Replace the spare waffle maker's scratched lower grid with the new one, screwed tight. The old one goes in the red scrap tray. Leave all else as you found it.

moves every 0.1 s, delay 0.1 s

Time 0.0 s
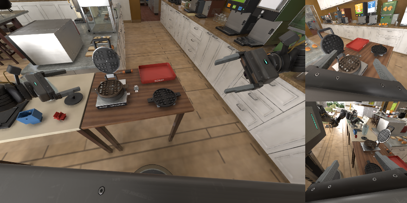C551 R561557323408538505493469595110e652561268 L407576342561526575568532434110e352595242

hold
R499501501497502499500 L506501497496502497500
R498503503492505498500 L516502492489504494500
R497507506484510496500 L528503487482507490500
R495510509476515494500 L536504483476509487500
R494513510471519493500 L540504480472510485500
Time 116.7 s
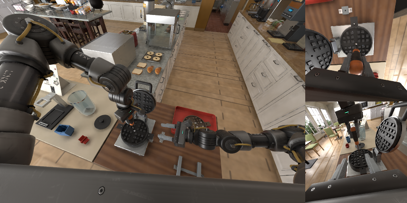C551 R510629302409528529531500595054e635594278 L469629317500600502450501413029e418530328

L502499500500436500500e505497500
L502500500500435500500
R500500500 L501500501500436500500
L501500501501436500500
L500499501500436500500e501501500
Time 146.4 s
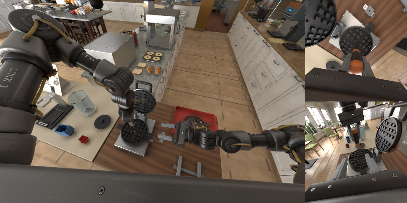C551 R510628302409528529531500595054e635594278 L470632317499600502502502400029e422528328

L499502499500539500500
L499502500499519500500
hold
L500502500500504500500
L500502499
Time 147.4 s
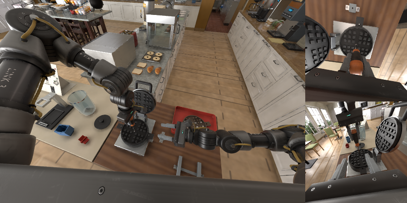C551 R510628302409528529531500595054e635594278 L470631317500600502463502407029e421527328

L502475497497489495500
L505480494495484490500e471492491
L508488492492478486500e463503491
L508495492490475484500e458513491
L509497493488474484500
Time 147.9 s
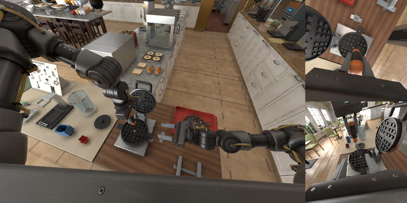C551 R510628302409528529531500595054e635594279 L472623315511599497485498401029e411523325

L509498493486474484500
L510499492485474484500
L510500492484475485500
L509501492483476486500
L509503492481477486500
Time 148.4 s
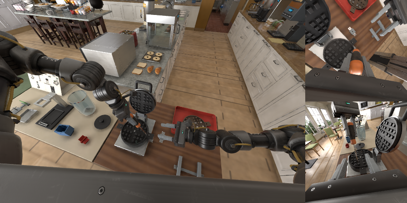C551 R510628302409528529531500595054e635594278 L477622311544589485528471409029e391534319

L509503492479478486500
L509504492478479487500
R501500501499500498500 L508504493477480488500e479529486
R505503510496500490500 L509504492475481488500
R508504519493500480500 L508502493475483489500
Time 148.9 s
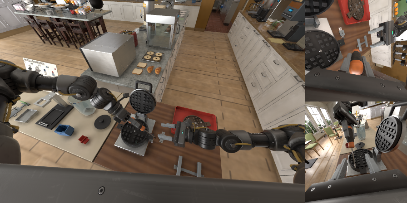C551 R510629302409529529531500595054e635594278 L481624308566571477546437437029e378551312

R504501521490499471500 L507503494476485490500
R497495516489499466500e455428578 L505502496479488491500
R488487508489500465500e425413587 L504502496483490492500
R480480499490500466500e398402579 L502501496486493494500
R474475490491500469505 L501500497491495496500
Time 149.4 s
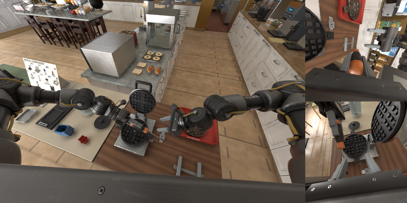C551 R510627309430569521530501595054e620567306 L484625305582549472544413477029e371563306

R470473483492500472500 L500499498495497498500
R467474480494501476504
R462477484495501481500 L501499499
R461487492496500487500
R463502501
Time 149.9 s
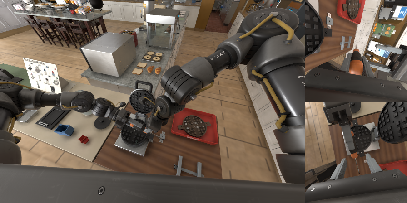C551 R493615303468594511531500595058e569526322 L485625304585544472542410487029e371566305

R471517506499500498500
R481525506
R489526504
R493523502
R495518501500500500460
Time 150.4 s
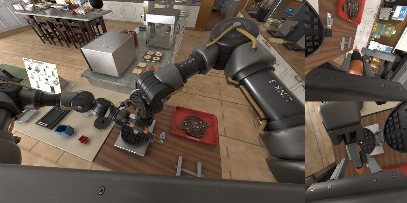C551 R482623305471595509531500595058e552530322 L485625304585544472542410487029e371566304

R496510500500500500460
R499503500500500500460
R500500500500500500460
hold
hold
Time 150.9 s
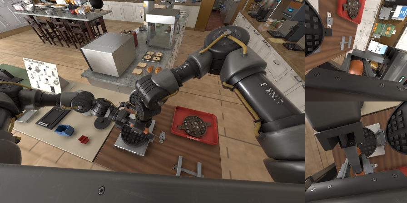C551 R480627305471595509531500595033e550535322 L485625304585544471542410487029e371566304

hold
hold
L501500501500500500523
hold
hold
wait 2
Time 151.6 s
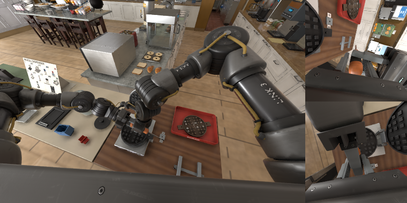C551 R480627305471595509531500595033e550535322 L485625304585544471542410487043e371566304

hold
R505502498 L495497501500500500506
R516507495e510503502 L483491505
R528513492499504500500e519506504 L471485509501500500508
R537515491496514501500e525510504 L462481512
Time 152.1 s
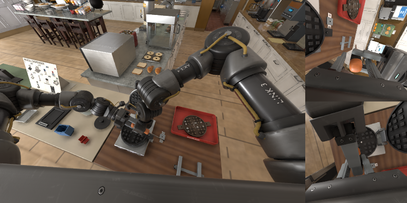C551 R483628304471595509531500595033e552535323 L482624305585544471542410487058e369565303

R540516493493524501500 L462481512500500500504
R540515496490532500500 L468484510
R538513499489535500500 L479489507
R536512502489536500500 L489495504
R535511503490536500500
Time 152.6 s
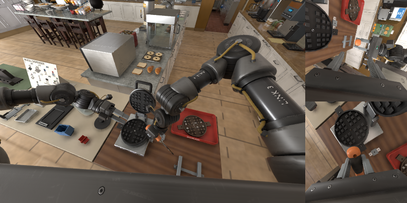C551 R499635302473596509561510579033e566541325 L467616310585544472542410486070e359557293

R535509506490537500500e531505498
R534507509490537500500e533502496
R533506512490537500500e534501495 Le501497502
R532505514491537500500e533502494
R531503518492536499500e533500493
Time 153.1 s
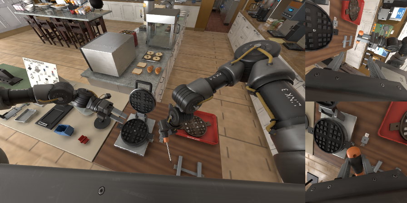C551 R518639305478597507596520519033e582543323 L465615310585544472542410487070e359556292

R531504520491537499500e530499492
R530501523492537500500
R528499525493537500500
R528498528493537499500
R527497531493537499500
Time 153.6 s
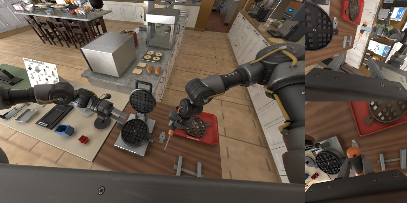C551 R532641315483598506588518456033e598544319 L465615310585544472542410486070e359556293

R526496534493537499500
R525495537494537499500e512494494
R525493539495537499500
R524492541495537499500
R523491544495537499500
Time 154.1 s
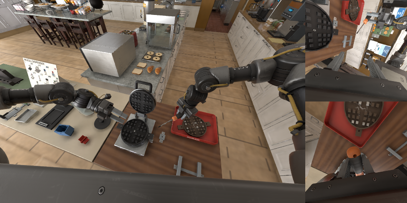C551 R545639333488599504544509411033e606542316 L465616310585544472542410486070e359556293

R522490547495537498500
R521489547496536498500
R517489543497532498500
R514491534498525499500e487495505
R509495522499516499500e490497504
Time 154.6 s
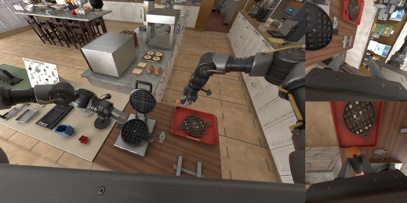C551 R555635353492600502489501401033e604541316 L465616310585544472542410486070e359556293

R505497511
R501499503500502500500
hold
hold
hold
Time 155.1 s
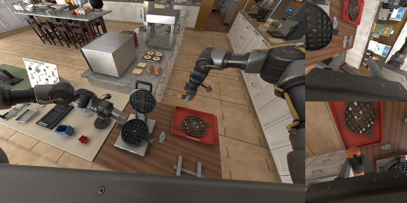C551 R558633361493600502470500405033e601541318 L465616310585544472542410486070e359556293

hold
R500503499e500503500 Le499502499
R500506499e500506500 L500499499e498504499
R500509499e500510500 Le498506498
R500511500e500512500 L501498500e498507497
R500515500e500515500 Le498508497
R500518500e500518500 Le497510496
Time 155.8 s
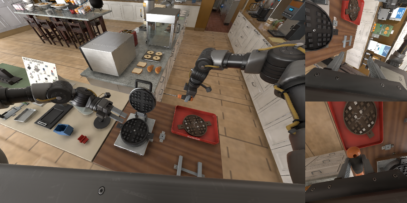C551 R558634360493600502470500405033e601541318 L465613310585544472542410486070e359556292

R500518500e500519500 Le497510495
R500520500e501521500 Le496513495
R500521500e501522500 Le497513496
R500523500e500522500 Le497512496
R500524500e500523500 Le497512496
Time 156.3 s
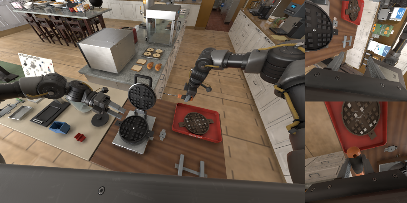C551 R558634361493600502470500405033e601541318 L466602310585544472542410486070e357551290

R500524499e500524500 Le497514495
R500523500e501524500 Le497515495
R500522500e501523500 Le498515496
R500521500e500521500 Le498513496
R500519500e501520500 L500500500e498514496
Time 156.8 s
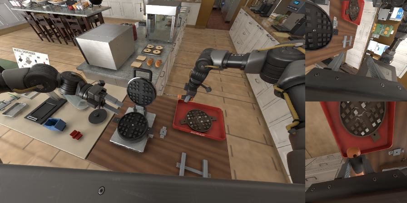C551 R558634361493600502470500405033e601541318 L465591310585544472542410486070e356546288

R500518499e501520499 Le498514497
R500515500e501516499 L500500500e499512497
R500512500e500512500 Le499509498
R500510500e500510500
R500506500e501507500
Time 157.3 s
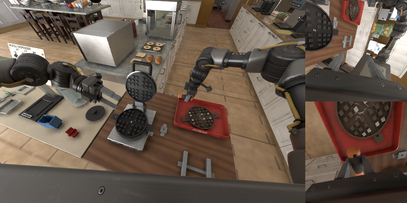C551 R558633361493600502470500405033e601540317 L465582310585544472542410486070e355543286

R500505499
L500501500
hold
hold
hold
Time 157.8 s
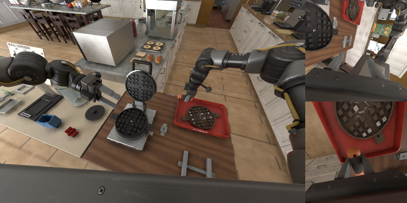C551 R558633361493600502470500405033e601541318 L465580310585544472542410486070e355542286

R487504507
R474509515
R460514523
R454516527
R449516528 L499500500
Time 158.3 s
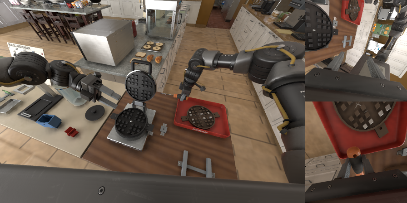C551 R551636364493600502470500405033e591544321 L465580310585544472542410486070e355542286

R451517527
R457520524
R466523520
R477525513
R487524507
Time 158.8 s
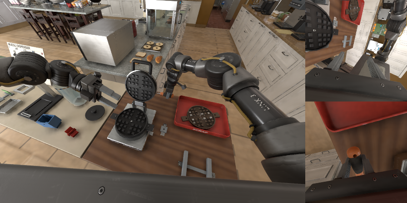C551 R528646378493600501470499405033e559555325 L465580310585544472542410486070e355542286

R495522503
R498518501e490514497
R499512500e496508498
R499505500
hold
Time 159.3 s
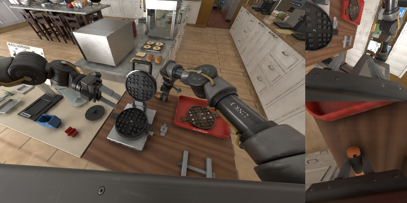C551 R524655379493600502470500405033e549564323 L465580310585544472542410486070e355542286

hold
hold
R501499500500500500523
hold
hold
hold
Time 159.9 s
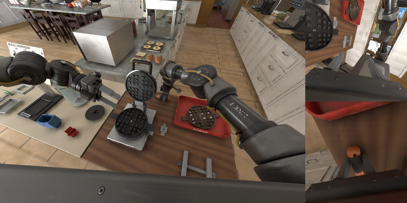C551 R524655380493600502470500405044e549563323 L465580310585544472542410486070e355542286

hold
hold
R502494499
R506481498
R514468495500501500505
R523460491
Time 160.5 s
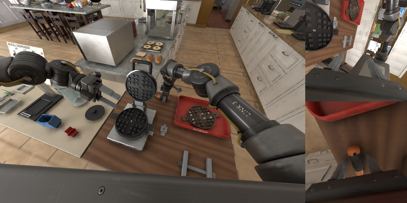C551 R525653379493600502470500405056e552561323 L465580310585544472542410487070e355542286

R532461485500500500508
R538468480
R542474477499500500506e562474494
R544477475e560475489
R544477474499500500506
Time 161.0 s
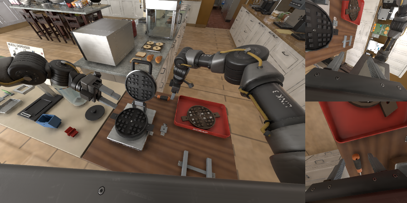C551 R540636372494600503470501405070e579546324 L465580310585544472542410486070e355542286

R544478473
R538476470499500500504
R527475463
R511476458
R497478457e521476485
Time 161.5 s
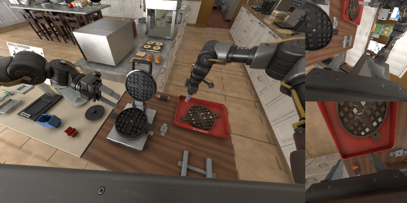C551 R558624358493600503470501405080e604536316 L465580310585544472542410486070e355542286

R489483463e507476491
R489487471499500500500e503482494
R492493481e501492497
hold
hold
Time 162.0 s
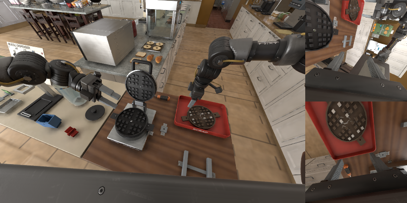C551 R556616343493600503470501405080e610527311 L465580310585544472542410486070e355542286

hold
hold
hold
hold
R500500499
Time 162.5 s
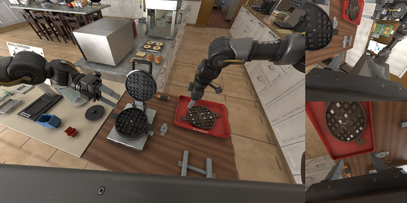C551 R555616342493600502470500405080e610527311 L465580310585544472542410486070e355542286

hold
hold
R500500500
hold
hold
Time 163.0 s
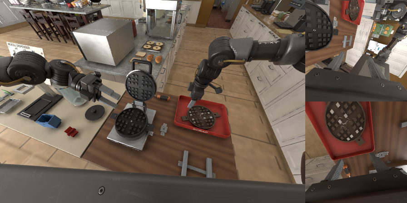C551 R555616341493600502470500405080e610527311 L465580310585544472542410486070e355542286

hold
hold
hold
hold
hold
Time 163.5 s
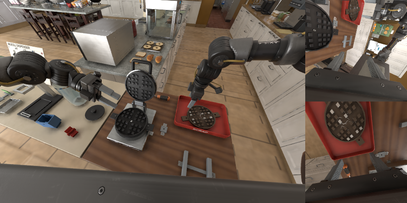C551 R555616341493600502470500405080e610527311 L465580310585544472542410486070e355542286

done
